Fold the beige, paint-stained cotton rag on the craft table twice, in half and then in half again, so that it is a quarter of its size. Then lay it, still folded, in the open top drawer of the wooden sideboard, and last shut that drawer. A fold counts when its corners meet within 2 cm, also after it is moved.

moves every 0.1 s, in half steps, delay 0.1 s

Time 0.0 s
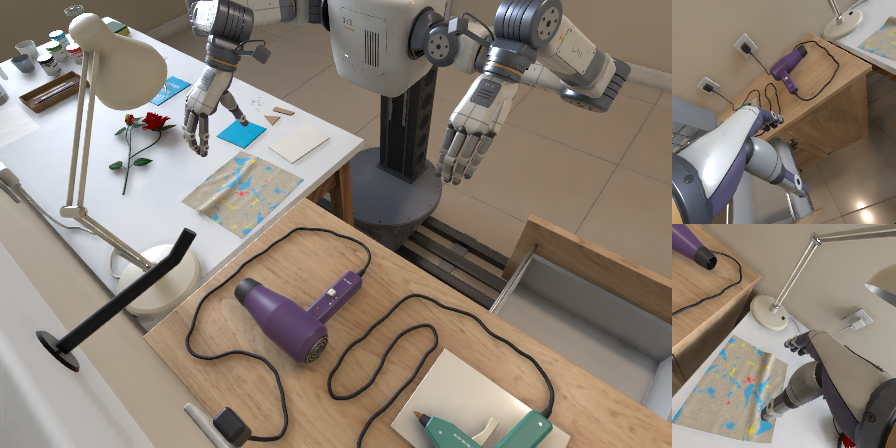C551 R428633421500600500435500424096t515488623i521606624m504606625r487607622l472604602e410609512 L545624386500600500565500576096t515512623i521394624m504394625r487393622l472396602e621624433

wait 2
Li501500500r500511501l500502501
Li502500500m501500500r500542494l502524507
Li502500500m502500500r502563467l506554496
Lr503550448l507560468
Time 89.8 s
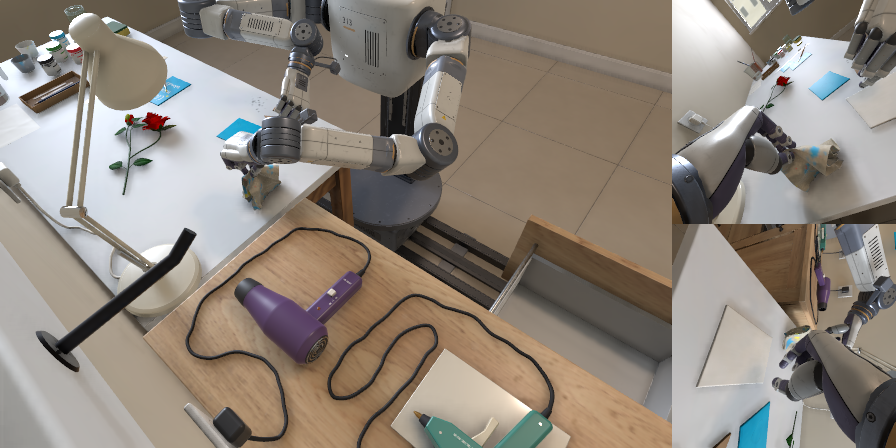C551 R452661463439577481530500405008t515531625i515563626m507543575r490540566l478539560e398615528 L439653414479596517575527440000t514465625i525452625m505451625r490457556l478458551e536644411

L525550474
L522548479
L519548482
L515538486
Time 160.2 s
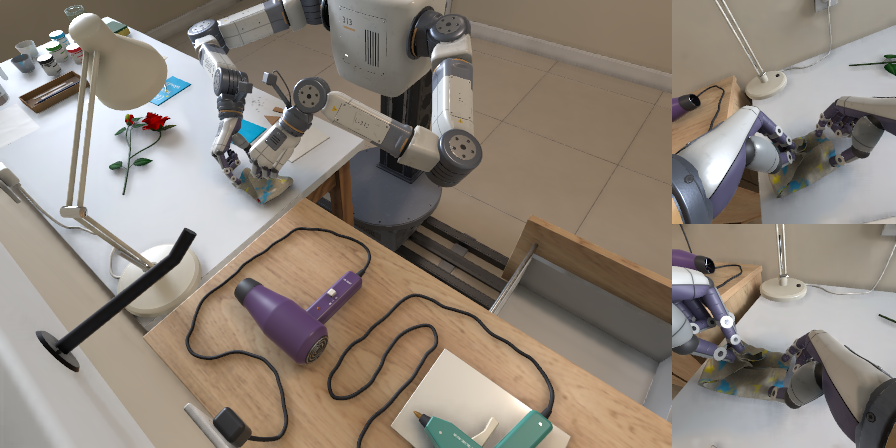C551 R429672432543581460432501427031t515514625i515578626m506542571r491539563l479538557e392641546 L443660421468593517563507577000t514466625i524453625m507452626r490457556l478458551e549648409

Rt499495499l500500502
Ri499503500r499500502
Rr499501501l500500501
Rt500504500i500497500m500500499
R500502500t500513500i500488500m500500497r500501499l500501499
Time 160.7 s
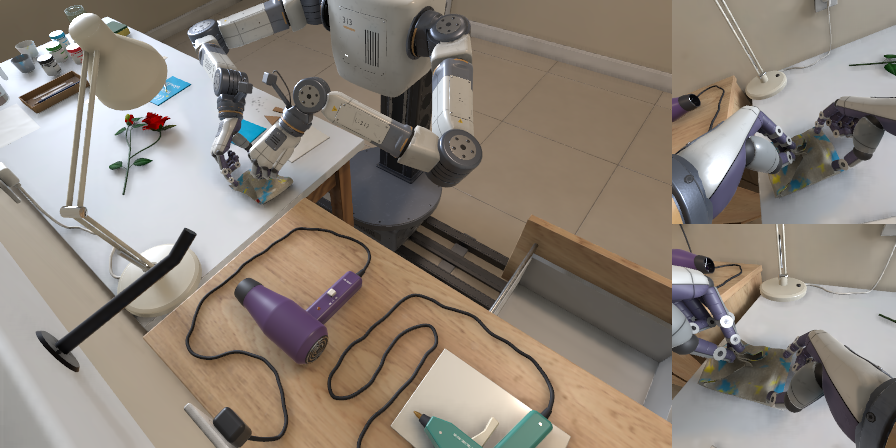C551 R429672432543581461432501427041t515509624i515585625m506544575r490540566l478538559e392641546 L443660421468593517563507577000t514466625i524453625m507452626r490457556l478458551e549648409

Rt501523498i501479498r500500497l501501497
Rt501525496i502476496m500500497
Rt500516497i501485497m500500497r500500497l501501497
Rt500505500i500496500m500500497r500500497
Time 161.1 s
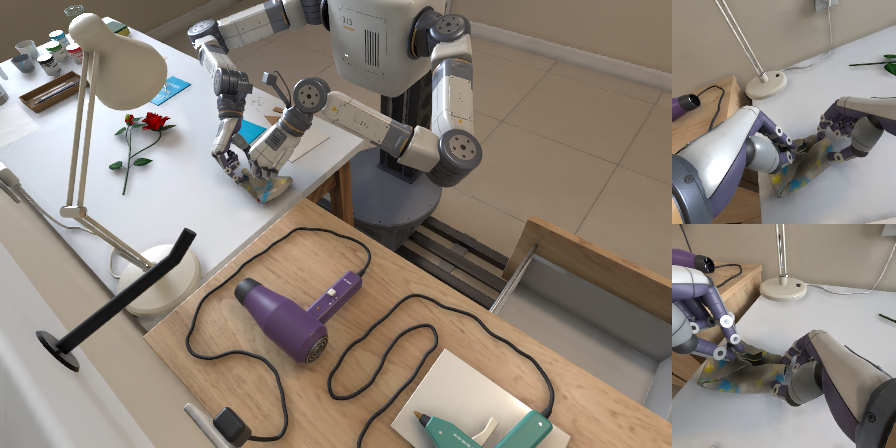C551 R429672432543581461432501427010t516529622i516565623m506544571r490540563l479540557e392642546 L443660421468593517563507577000t514466625i524453625m507452626r490457556l478458551e549648409

Rt499498502i499502502m500500497l500500498
R500492500t499497502i499503502m500500497r500500497l500500498
R500486500m500500497l500500498
R497476503m500501498r500501499l500501499
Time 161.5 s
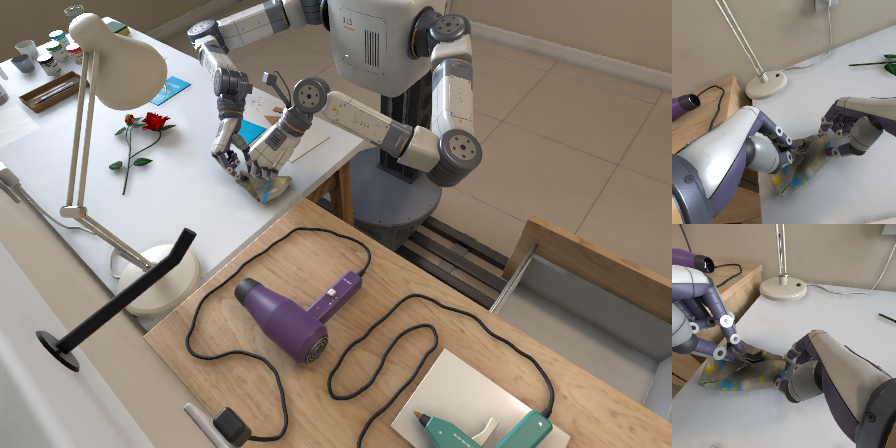C551 R429671432543581461432501427005t516533623i516562624m506544567r490540560l479540554e392641546 L443660421468593517563507577000t514466625i524453625m507452626r490457556l478458551e549648409

R491466508m500500501l500500501
R485462514t500499501m500500502r500501502
R481468518t500493501i499505501m500497506r500498504l501497504
R484482515t500482501i499517501r500498504
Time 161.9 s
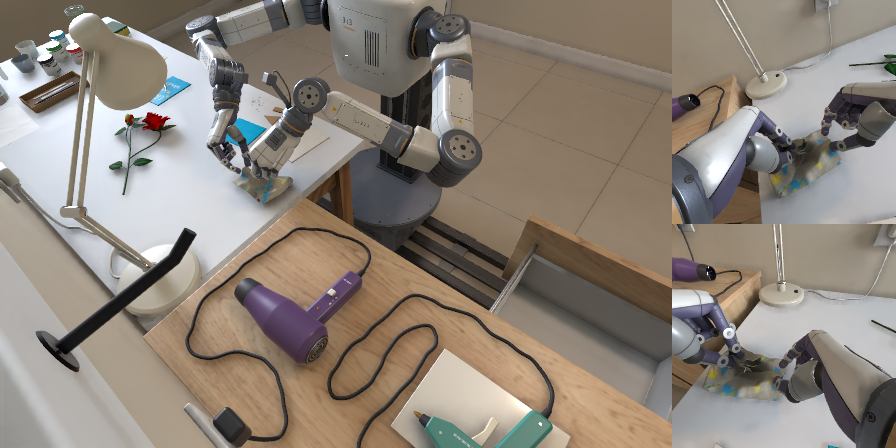C551 R427665434543581460432501427007t515532624i516563624m506544567r490541559l478540554e391638548 L443660421468593517563507577000t514466625i524453625m507452626r490457556l478458551e549648409

R493492507t500482501i500517501m500499504r500499503l501499503
Rt500487500i500512500r500500502
Rm500502502
R500500500m500502502r500501501l500501501
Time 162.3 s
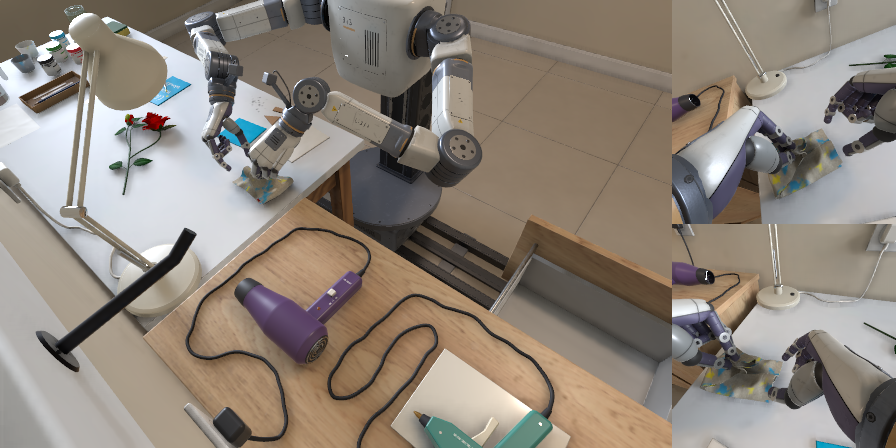C551 R425663436543581461432501427032t515514625i515580626m506542572r490539564l479538558e391637550 L443660421468593517563507577000t514466625i524453625m507452626r490457556l478458551e549648409

Rr500501501
R501502499t500506500i500495500r500501502l500501501
R506508495t500506500l500500501
R510516490499500501500i500495500
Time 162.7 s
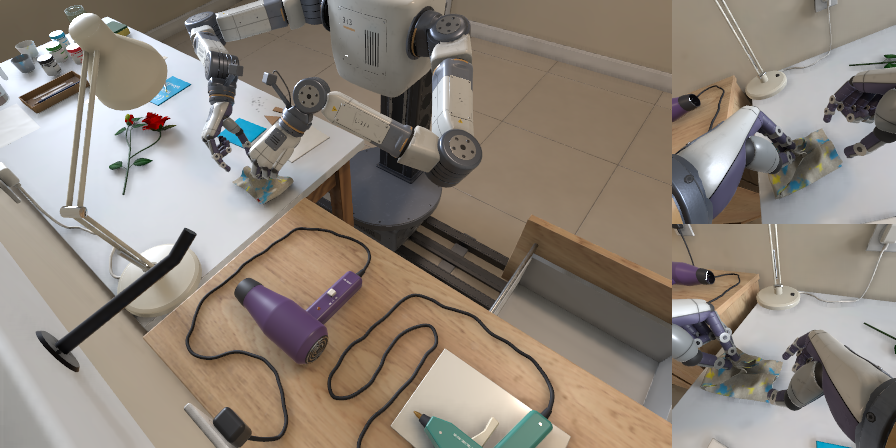C551 R425663436543581461432501427034t515513624i515580625m506544574r490540565l479539559e391637550 L443660421468593517563507577000t514466625i524453625m507452626r490457556l478458551e549648409

R513520488t500508499i500492499m500500499r500500499
R516522488499500501500t500501500i500499500m499500500r499500500
R512522489499500501500
R506522495m500500501
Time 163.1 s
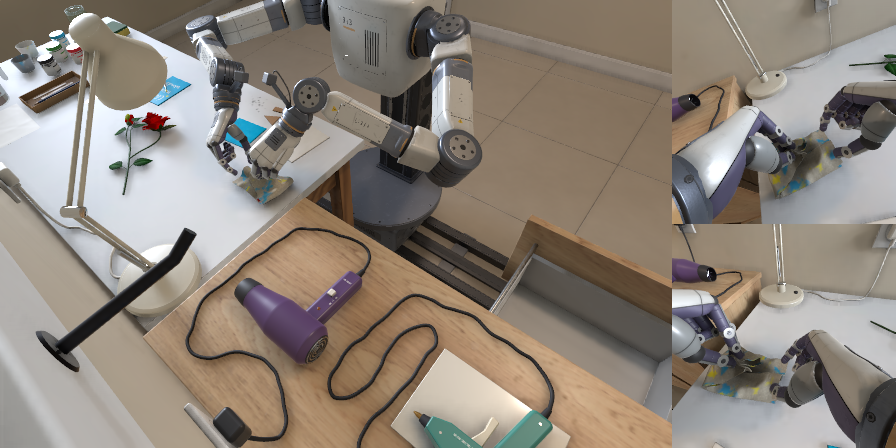C551 R428666434543581460432500427022t515521624i515573625m506544574r490540566l479539560e391639547 L443660421468593517563507577000t514466625i524453625m507452626r490457556l478458551e549648409

R503520497
R501518499r501500500
R500514500
R500510500
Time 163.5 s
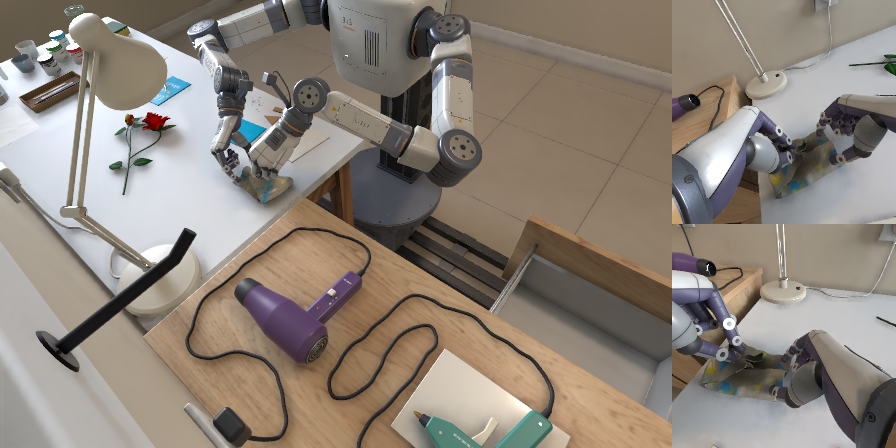C551 R429671433542581460432499427026t515519624i515575625m506543575r490540566l479539560e392642547 L443660421468593517563507577000t514466625i524453625m507452626r490457556l478458551e549648409

hold
hold
Rt498493500
Rt496483500
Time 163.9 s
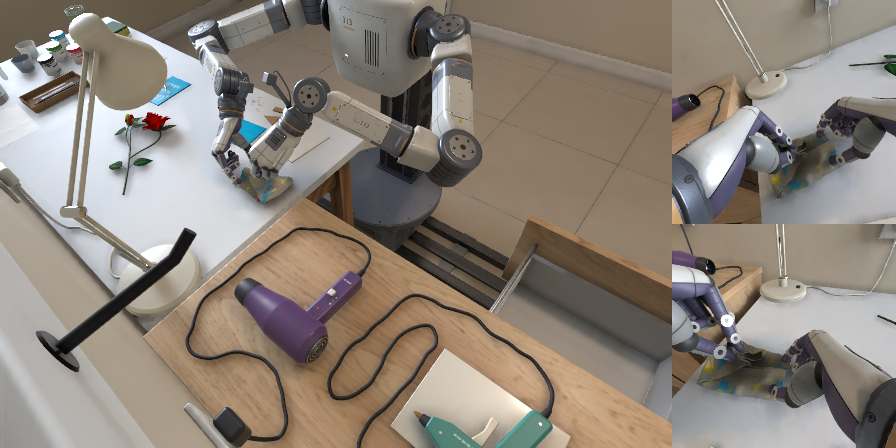C551 R429672433542581459432499427026t516519624i515575625m506544575r490540566l479539560e392642547 L443660421468593517563507577000t514466625i524453625m507452626r490457556l478458551e549648409

hold
Rt495483499
Rt495484498
Rt494486497
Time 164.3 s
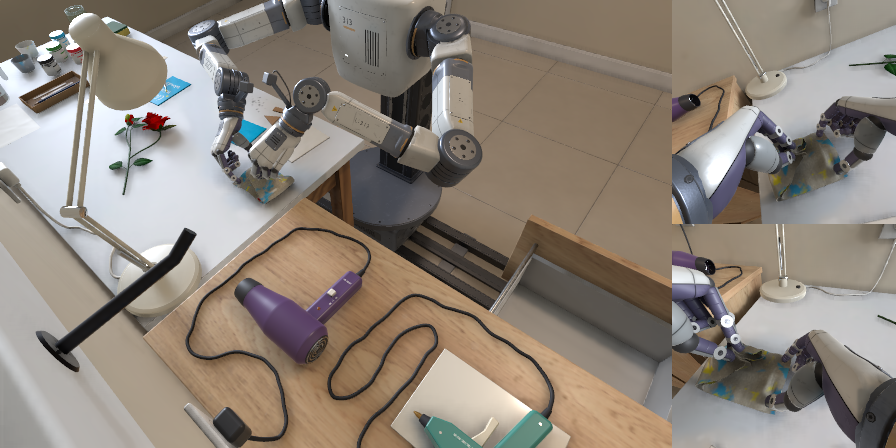C551 R429672433543581459432499427043t515501625i515575625m506544575r490540566l479539560e392642547 L443660421468593517563507577000t514466625i524453625m507452626r490457556l478458551e549648409

Rt496494498
Rt498504500
Rt499508501
Rt499508501
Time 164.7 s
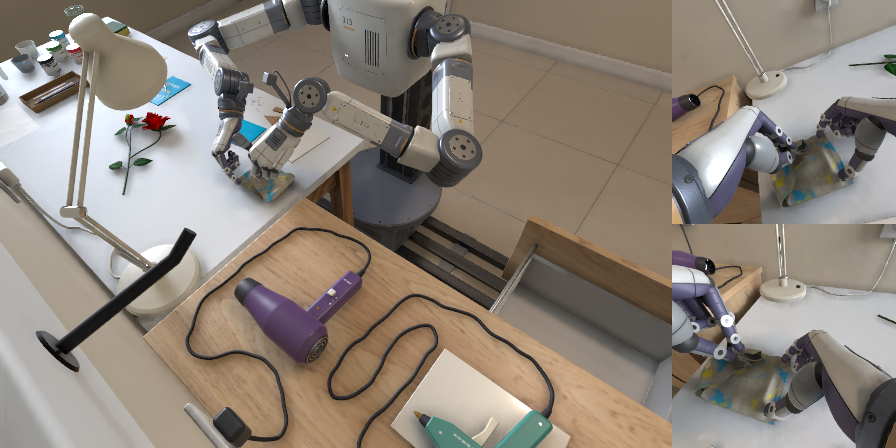C551 R429672433543581460432499427050t513494623i515575625m506544575r490540566l479539560e392642547 L443660421468593517563507577000t514466625i524453625m507452626r490457556l478458551e549648409

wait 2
Rt498504501
R499500501
R499492501t497504501
R496480504499500501500
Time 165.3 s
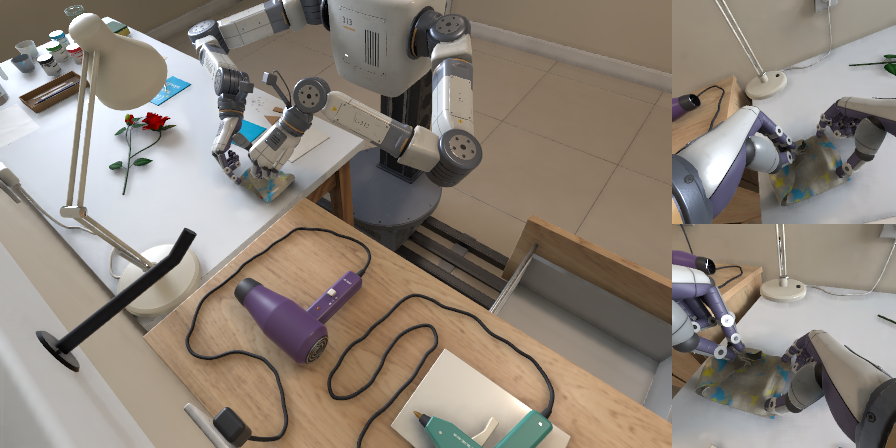C551 R429672433543581460432499427045t514500624i515575625m506544575r490540566l479539560e392642547 L443660421468593517563507577000t514466625i524453625m507452626r490457556l478458551e549648409

R490470510t499501500 L499500501
R481466523497500506500 L496496507
R468470541497500511500 L490494512
R459476555495500515500 L487494518499500499500
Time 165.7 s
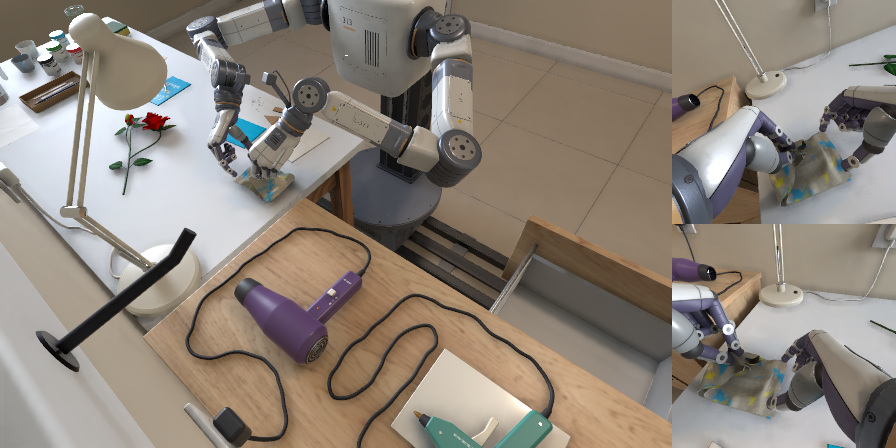C551 R427666435541581459432497427042t512502625i515575625m506544575r490540566l479539560e391639550 L443660421468593517563507577000t514466625i524453625m507452626r490457556l478458551e548648409

R457482560494500520500 L482494522497500497500
R461486558492500524500 L479496525495502491500
R469494557491500528500 L477500528491502484500
R474498552489500529500 L476504530488502481500
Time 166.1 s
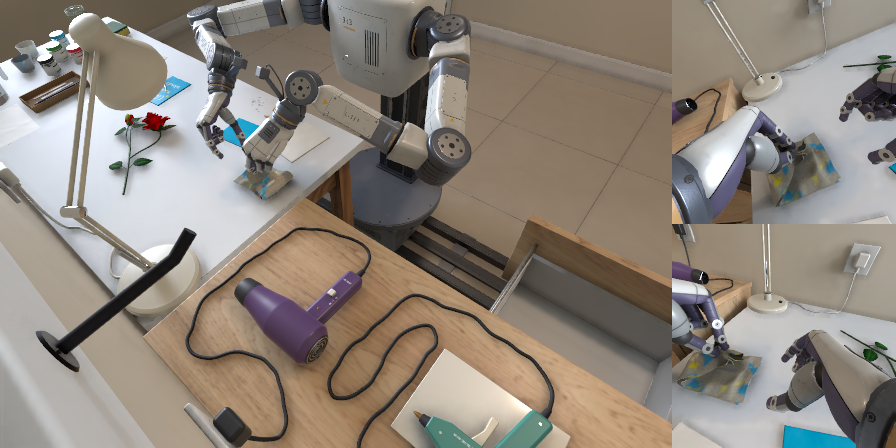C551 R417662447529584455433484427042t512502625i515575625m506544575r490540566l479539560e389637564 L439659425471594516563507577000t514466625i524453625m507452626r490457556l478458551e542647410

R479500545492498527500 L478506529488502481500
R486500532494498520500 L479508525489500483500
R494502517497500511500 L484512521492500486500
R497502506 L487514515493500490500
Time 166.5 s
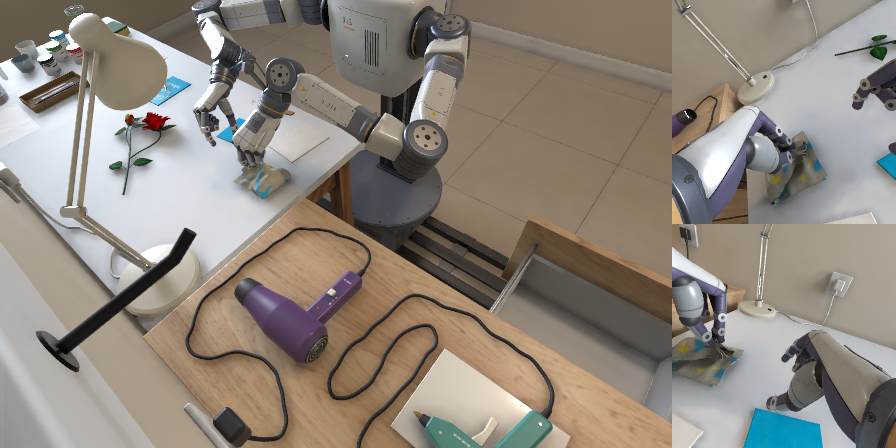C551 R412662456513585449438467428042t512502625i515575625m506544575r490540566l479539560e390637576 L435660431484598508565504576000t514466625i524453625m507452626r490457556l478458551e530643413

L491512511496502493500
L494506508
L497502503499500499500
hold
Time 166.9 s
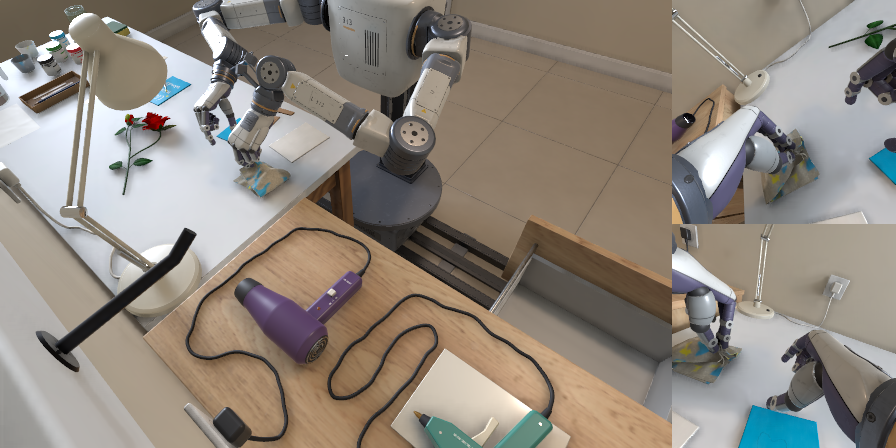C551 R412662457512585449439466429042t512502625i515575625m506544575r490540566l479539560e390637577 L433662434490599505566503575000t514466625i524453625m507452626r490457556l478458551e525642414

hold
hold
L500500506500496497500
L500500508503490494500
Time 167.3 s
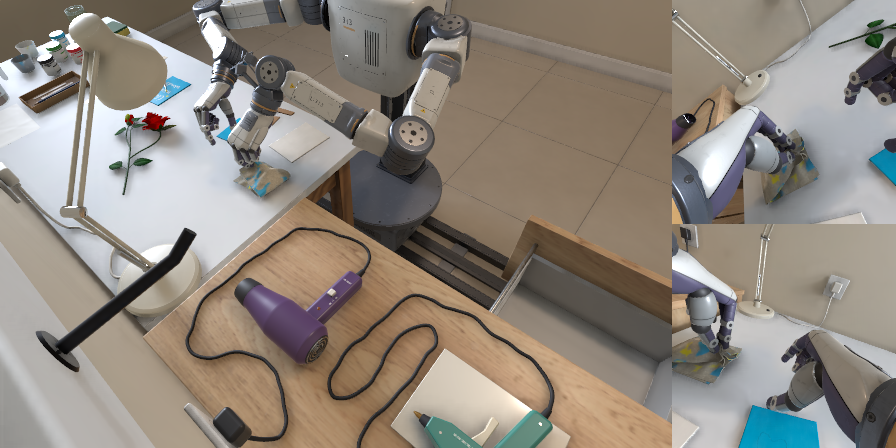C551 R412662457512585449439466429042t512502625i515575625m506544575r490540566l479539560e390637577 L433662434490599504565503576000t514466625i524453625m507452626r490457556l478458551e525642414

L498500510503488494500
L498504507502488493500
L498512504502492493500
L499516499
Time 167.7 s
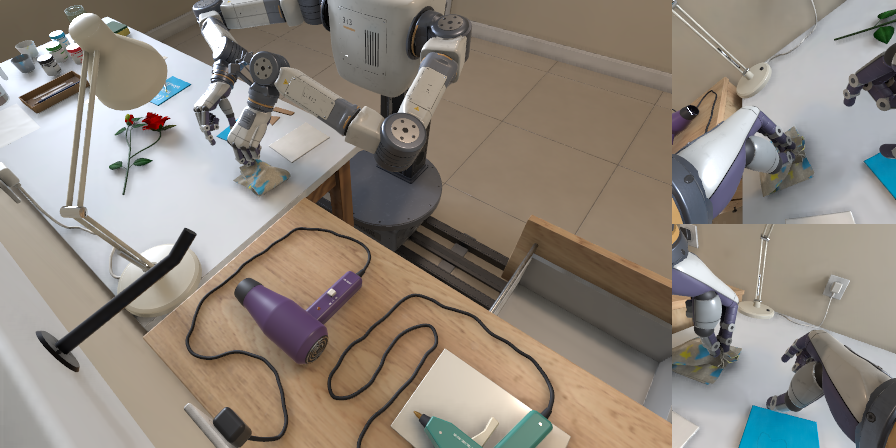C551 R412662457512585449439466429042t512502625i515575625m506544575r490540566l479539560e390637577 L433663435494600505559499581000t514466625i524453625m507452626r490457556l478458551e521641416

L499520496501498499500
L497518494
L496518496500498500500e500500500
L499516496
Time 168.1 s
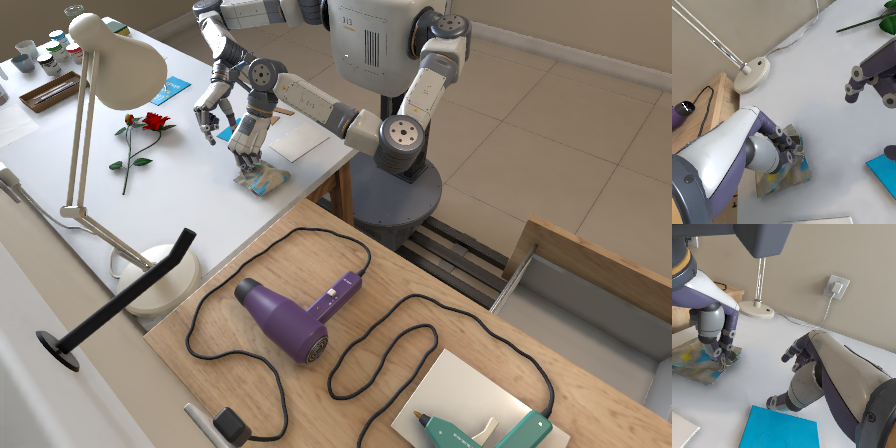C551 R412662457512585449439466429042t512502625i515575625m506544575r490540566l479539560e390637577 L432667435495600506558498582000t514466625i524453625m507452626r490457556l478458551e521643417

L500512497
L500510497
hold
hold
